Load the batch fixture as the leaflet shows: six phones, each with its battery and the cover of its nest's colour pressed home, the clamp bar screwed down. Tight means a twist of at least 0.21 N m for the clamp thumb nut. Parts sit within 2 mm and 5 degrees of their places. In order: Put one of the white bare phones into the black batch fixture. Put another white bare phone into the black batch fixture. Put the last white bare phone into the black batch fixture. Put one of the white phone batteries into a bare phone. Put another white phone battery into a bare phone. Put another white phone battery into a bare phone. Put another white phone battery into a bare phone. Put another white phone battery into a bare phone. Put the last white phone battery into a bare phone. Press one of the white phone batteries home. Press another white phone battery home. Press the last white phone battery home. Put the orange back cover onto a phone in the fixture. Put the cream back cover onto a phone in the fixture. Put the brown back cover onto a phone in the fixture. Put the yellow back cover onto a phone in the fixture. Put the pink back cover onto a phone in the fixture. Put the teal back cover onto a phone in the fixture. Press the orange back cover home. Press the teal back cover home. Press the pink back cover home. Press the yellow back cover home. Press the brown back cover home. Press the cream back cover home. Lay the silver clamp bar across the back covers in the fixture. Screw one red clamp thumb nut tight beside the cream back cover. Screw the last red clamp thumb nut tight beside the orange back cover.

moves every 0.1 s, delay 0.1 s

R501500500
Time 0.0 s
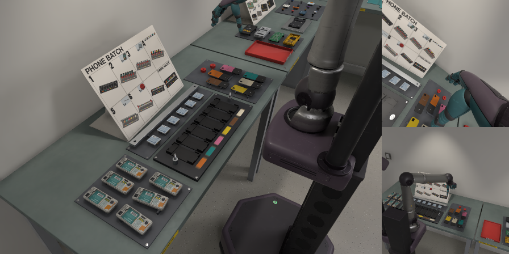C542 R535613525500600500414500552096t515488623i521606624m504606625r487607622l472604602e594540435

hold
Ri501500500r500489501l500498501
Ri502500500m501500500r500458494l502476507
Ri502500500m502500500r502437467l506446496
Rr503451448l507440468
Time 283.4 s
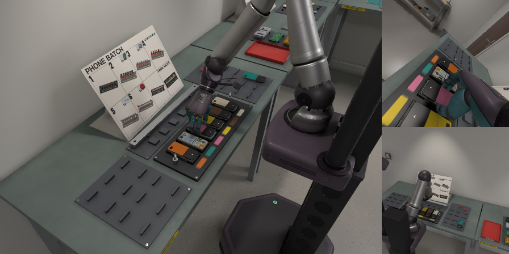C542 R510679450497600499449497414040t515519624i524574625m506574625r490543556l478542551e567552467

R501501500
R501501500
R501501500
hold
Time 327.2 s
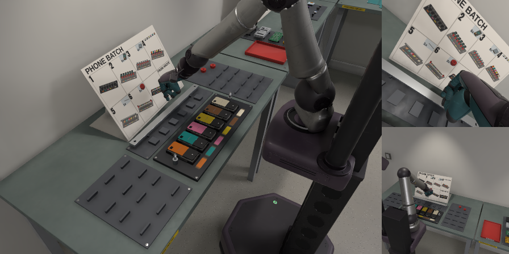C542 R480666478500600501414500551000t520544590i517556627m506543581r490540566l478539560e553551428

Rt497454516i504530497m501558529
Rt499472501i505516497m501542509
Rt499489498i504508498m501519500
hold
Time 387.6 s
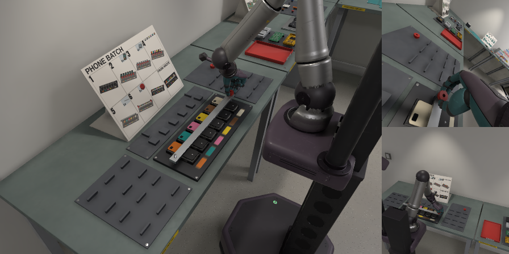C542 R542673500501600500563499577018t515530624i523564625m506563625r490543556l478542551e575548463

R500500500499532500500
R500499500500533500500
R500499500500532500500
R500499499500530500500
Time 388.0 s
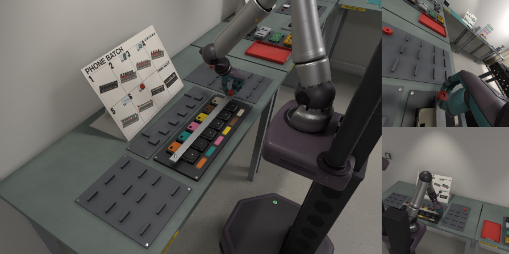C542 R542673500500600500587500549018t515530624i523564625m506563625r490543556l478542551e571552468

R500499499500526500500
R500499499500521500500
R501499500500516500500
hold
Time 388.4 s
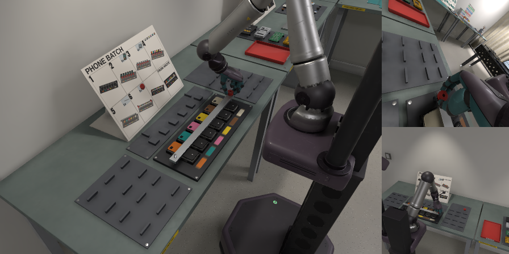C542 R542673500501600500598499522018t515530624i523564626m506563625r490543556l478542551e569554472

hold
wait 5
R501498500500501500500
hold
hold
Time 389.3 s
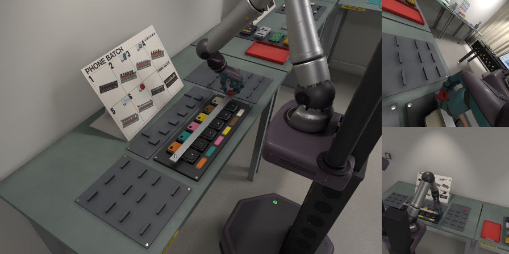C542 R542673500501600499599499516018t515530624i523564626m506563625r490543556l478542551e568555473

hold
Rt501516495i499491497m500492497
Rt500501500i500500501m500499500
Rt500498500i500502500m500502500
Rt500496500i499504500m500504500
Rt500491499i500510499m500510499r500499502l500499501
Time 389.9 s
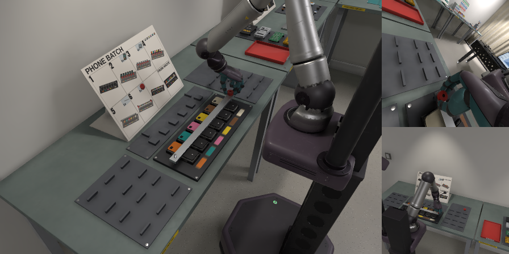C542 R542672500501600499599499515023t515527625i524566626m506565626r490543556l478542551e568555473

Rt500485499i500516499m500517499r500500504l501497503
Rt500489500i500511500m500512500r500499504l500499504
Rt500495500i500505500m500505500l500499503
Rr500497504l501499505
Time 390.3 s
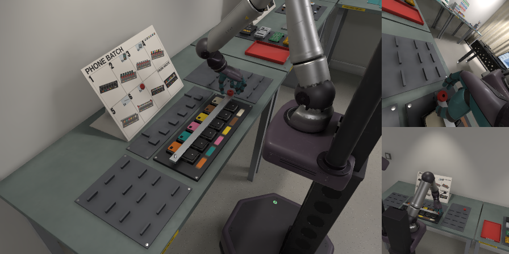C542 R542672500501600499599499515051t515514624i523580626m506580625r490542560l478540554e569555473

Ri500499500r500498504
Rr500499504l501500504
hold
Rr500500502
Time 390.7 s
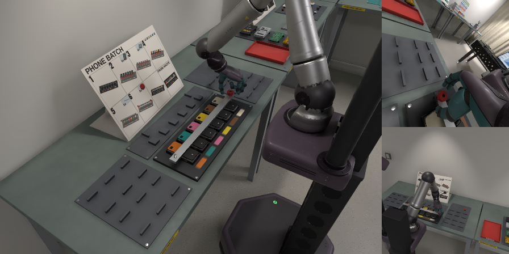C542 R542672500501600499599499515050t515514624i523579626m506580625r490540565l479539559e569555473

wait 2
R501499500500495501500
R501499500500489501500
R501498499500481500500
R501498499500475500500
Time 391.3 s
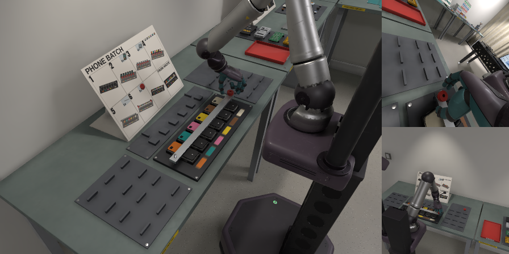C542 R542672500500600499598500520050t515514624i523579626m506580625r490540566l479539560e569554472

R501497499500467500500
R501498499500461500500
R501498499500456500500
R501499499500454500500
